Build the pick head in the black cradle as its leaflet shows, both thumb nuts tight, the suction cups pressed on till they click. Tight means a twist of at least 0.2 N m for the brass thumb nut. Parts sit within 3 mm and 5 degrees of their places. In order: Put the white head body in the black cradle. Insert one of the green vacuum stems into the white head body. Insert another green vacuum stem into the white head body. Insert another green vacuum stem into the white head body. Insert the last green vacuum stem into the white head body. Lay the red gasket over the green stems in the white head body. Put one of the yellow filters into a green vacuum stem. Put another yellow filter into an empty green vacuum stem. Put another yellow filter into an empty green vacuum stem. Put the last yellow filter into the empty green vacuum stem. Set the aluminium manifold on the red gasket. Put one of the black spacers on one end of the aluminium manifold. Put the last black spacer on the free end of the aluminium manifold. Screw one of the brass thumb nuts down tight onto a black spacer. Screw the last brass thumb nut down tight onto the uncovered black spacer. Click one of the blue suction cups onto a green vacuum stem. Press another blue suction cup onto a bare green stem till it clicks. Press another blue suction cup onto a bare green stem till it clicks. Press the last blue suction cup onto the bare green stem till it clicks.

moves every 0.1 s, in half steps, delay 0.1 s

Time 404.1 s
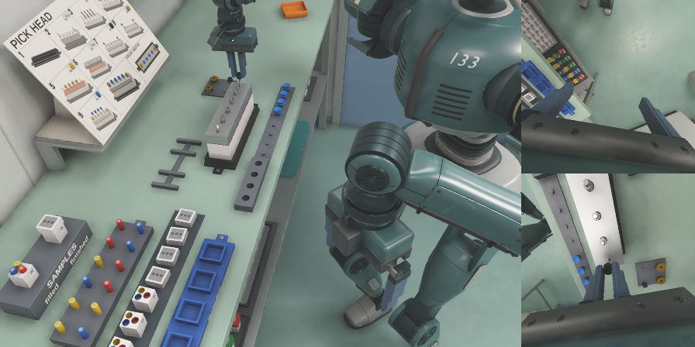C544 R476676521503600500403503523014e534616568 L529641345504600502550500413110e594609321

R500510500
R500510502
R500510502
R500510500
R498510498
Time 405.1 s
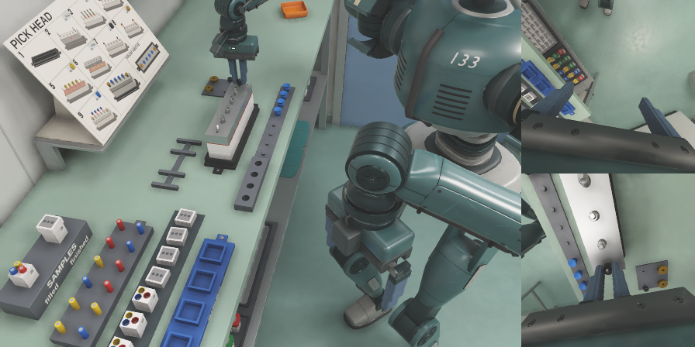C544 R476682521500600501403500523014e534616568 L529641345504600502550500413110e594609321

R500512500
hold
hold
R500500500
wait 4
R500500500500500500514
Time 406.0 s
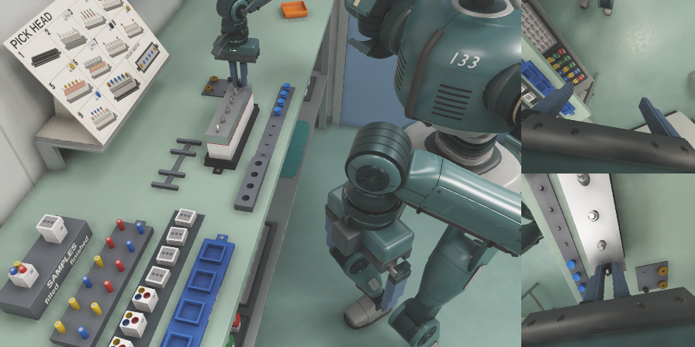C544 R476683521499600501403499523014e534616568 L529641345504600502550500413110e594609321

hold
hold
hold
R500488500
R498462502
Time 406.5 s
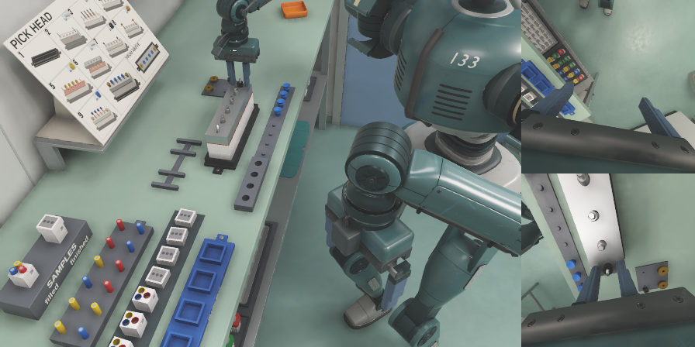C544 R476683521499600501403499523028e534616568 L529641345504600502550500413110e594609321

R492454517
R485478551
R476514578500500500505
R473544592
R474558596500500500497e512500503
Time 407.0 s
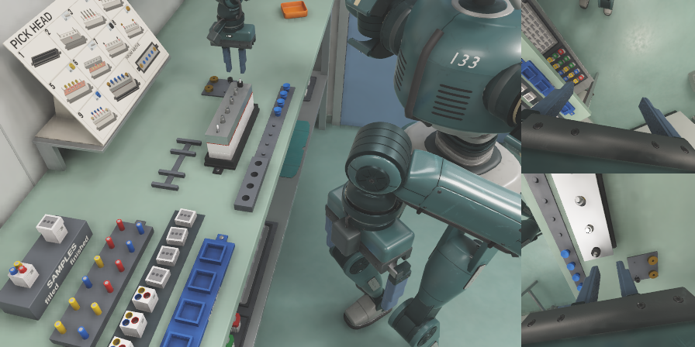C544 R473678531499600501403499523033e538615569 L529641345504600502550500413110e594609321

R478562596e508508503
R480562599
R479560594
R480554578
R487546551
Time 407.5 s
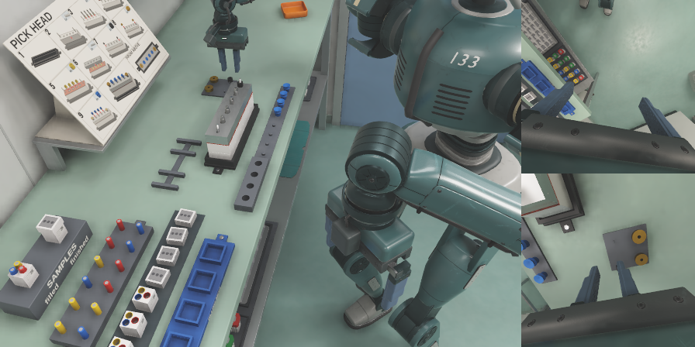C544 R467693556499600501403499523030e538616569 L529641345504600502550500413110e594609321

R493534525
hold
R500504502
hold
hold
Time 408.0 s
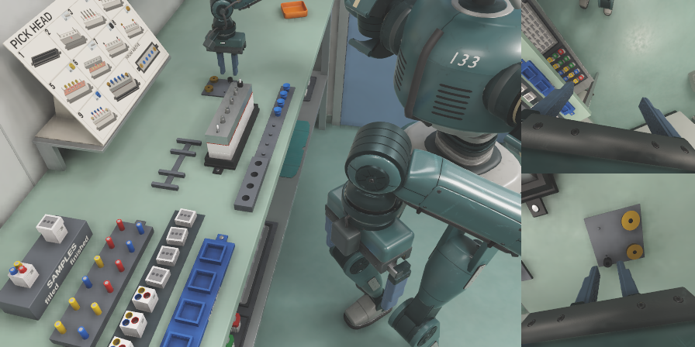C544 R465701563499600501403499523030e535616568 L529641345504600502550500413110e594609321

R498512498
R498526496
R500528496500498500500
R500522498
R500514498
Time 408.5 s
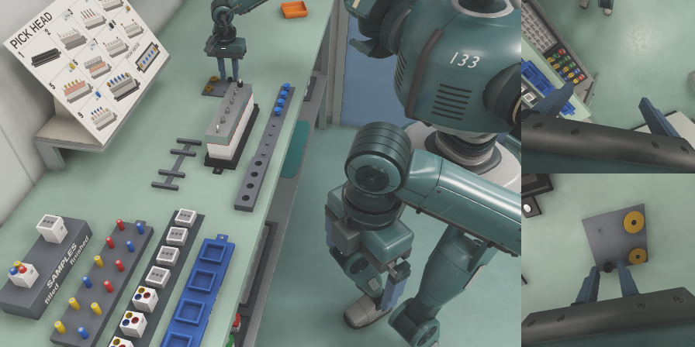C544 R465705563499600501403499522030e534616568 L529641345504600502550500413110e594609321

hold
R500500500
R500498500500500500477
hold
R500500500
hold
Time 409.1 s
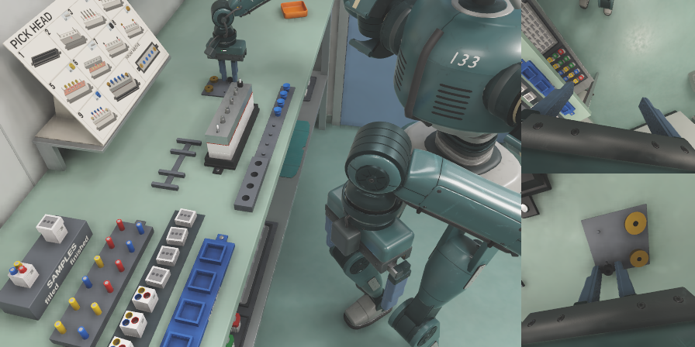C544 R465706563499600501402499522019e533617567 L529641345504600502550500413110e594609321

hold
hold
R500496500
R500472500
R500446496
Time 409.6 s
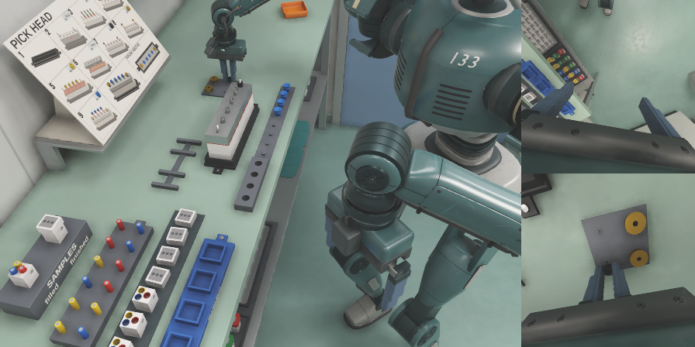C544 R465706563499600501402499522015e533616567 L529641345504600502550500413110e594609321

R500426482e520498506
R498420462e518504506
R499436432
R499460403
R499472389
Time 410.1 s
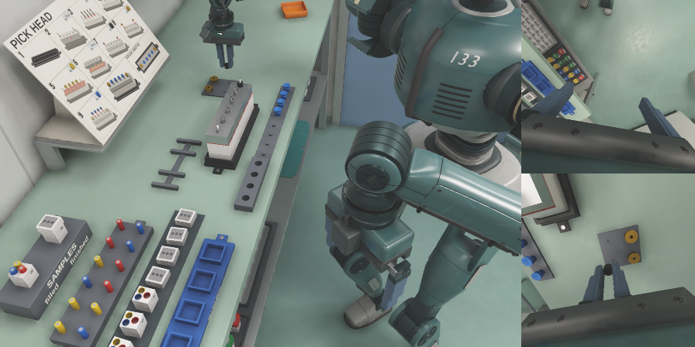C544 R465688552498600501402498522015e537616569 L529641345504600502550500413110e594609321

R495474391
R494476395
R496478395
R504476398
R508474402
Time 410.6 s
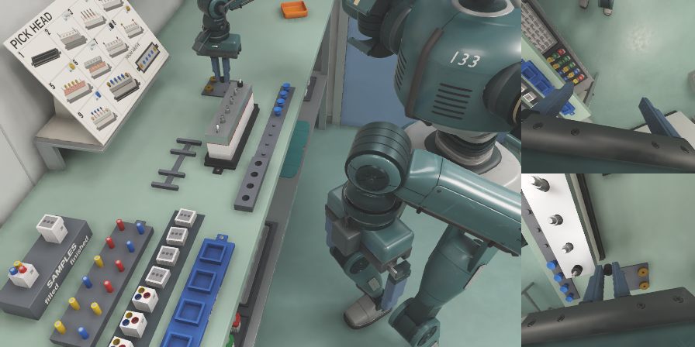C544 R464681524499600501402498522015e528617565 L529641345504600502550500413110e594609321

R504474400
R500478398
R496478393
R497474391
R497474389
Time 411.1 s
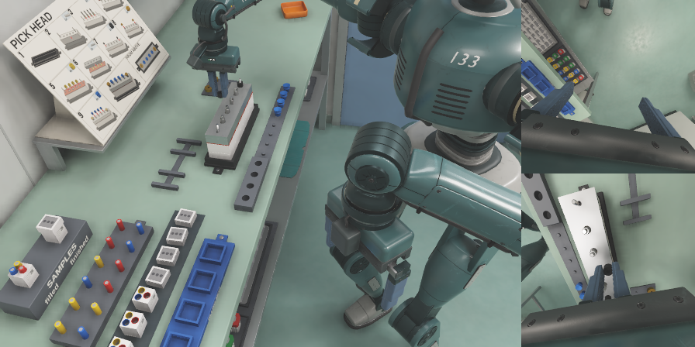C544 R464675496499600501402499522015e513619557 L529641345504600502550500413110e594609321

R496478393500500500500
R497486411e443498442
R498492436
R498502464
R498512484
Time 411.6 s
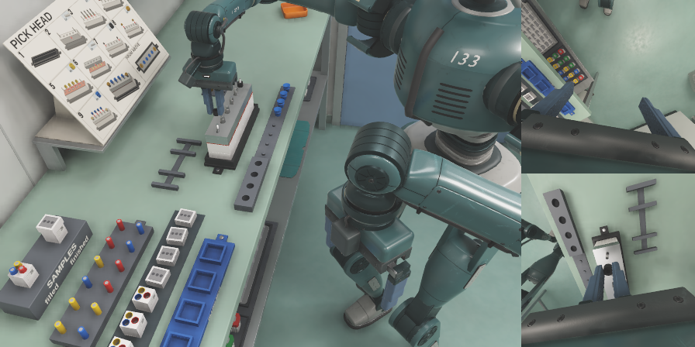C544 R464671474499600502402499522015e497619542 L529641345504600502550500413110e594609321

R498510496
hold
hold
hold
R500506502500500498500
R500510504498500496500
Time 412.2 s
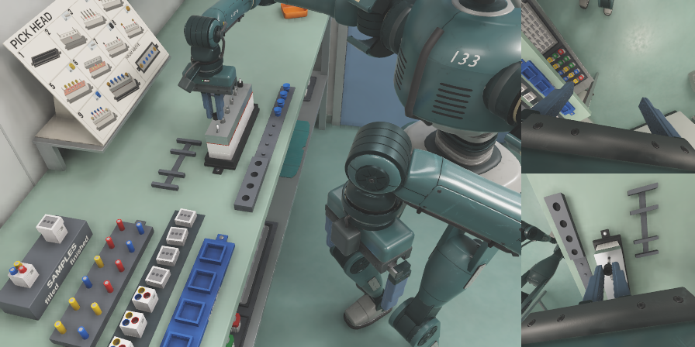C544 R464672472499600501402499522015e495620540 L529641345504600502550500413110e594609321

R500512502499500494500
R500512500
R500512500500500496500
R500510500
R500510500
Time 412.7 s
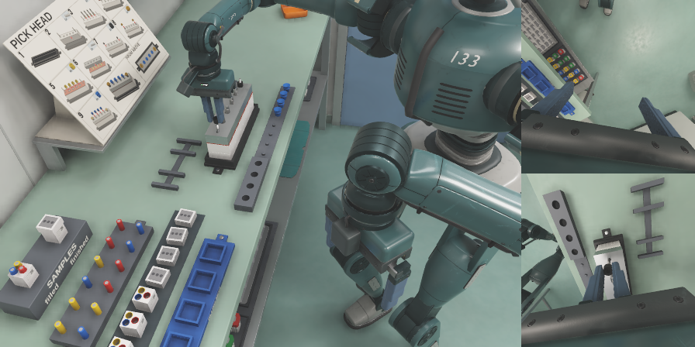C544 R464675473503600501403503522015e495621540 L529641345504600502550500413110e594609321

R500510500498500500500
R498510502
R498512502
R498512502
R498510502
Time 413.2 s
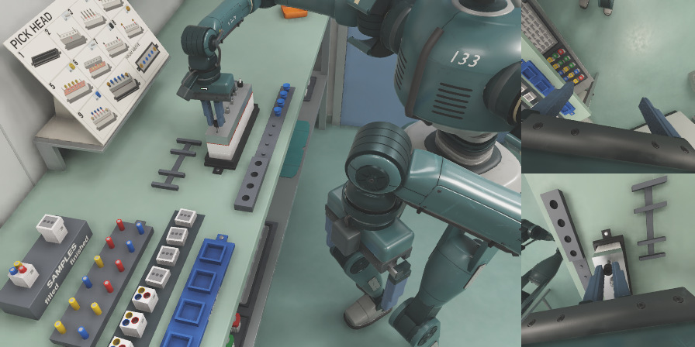C544 R464678473504600500403504522015e496622540 L529641345504600502550500413110e594609321

R498510502
R498510502
R498510502502500502500
R498510500501500506500
R500512500501500506500
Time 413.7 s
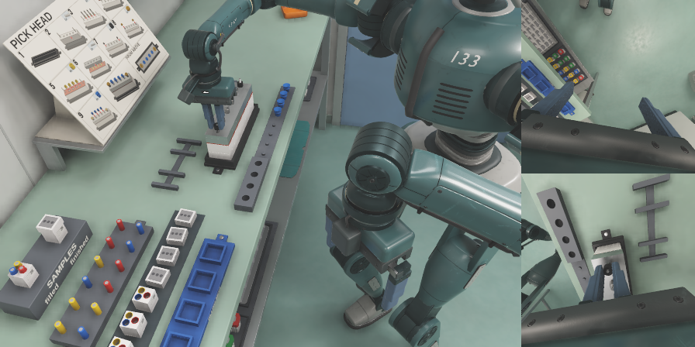C544 R464680473503600500402503522015e496622540 L529641345504600502550500413110e594609321

R502510502501500506500
R502510500502500504500
R502512500
hold
hold
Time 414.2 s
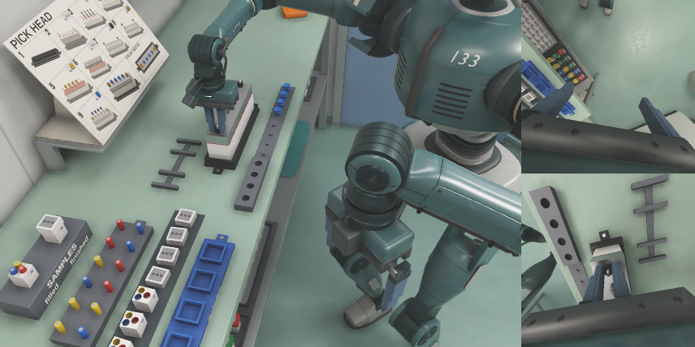C544 R464683473499600501402498522015e496623541 L529641345504600502550500413110e594609321

R500500500500500500500
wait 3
R500500500500500500515
R500500500500500500513
hold
hold
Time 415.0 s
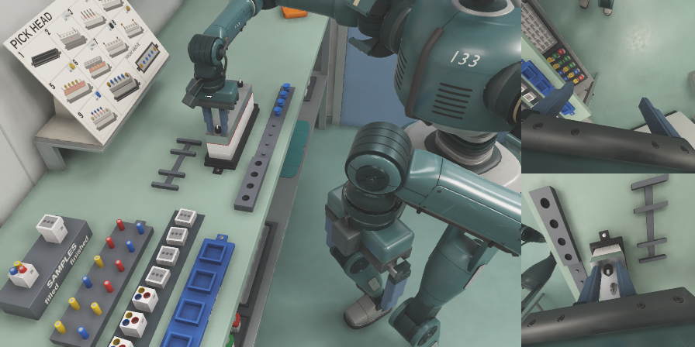C544 R464683473499600501402498522025e496623541 L529641345504600502550500413110e594609321

R500498500
R500478500
R500452504
R492452535
R484474577500500498513
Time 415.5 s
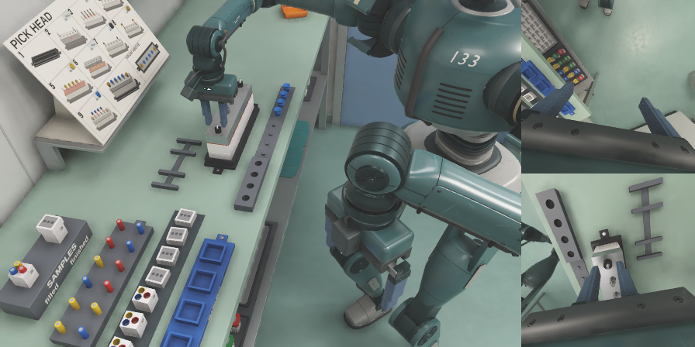C544 R464678473499600501402498522028e496622541 L529641345504600502550500413110e594609321

R480502601
R478522604
R478532604
R475536606
R477536608
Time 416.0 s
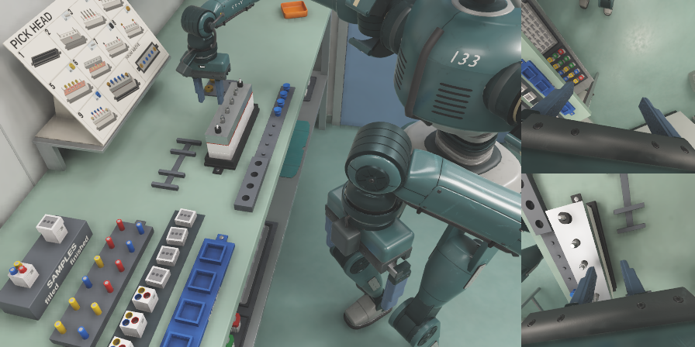C544 R458680500500600501402499522041e508620554 L529641345504600502550500413110e594609321

R477534612
R479532608
R482532605
R482532605
R481532607
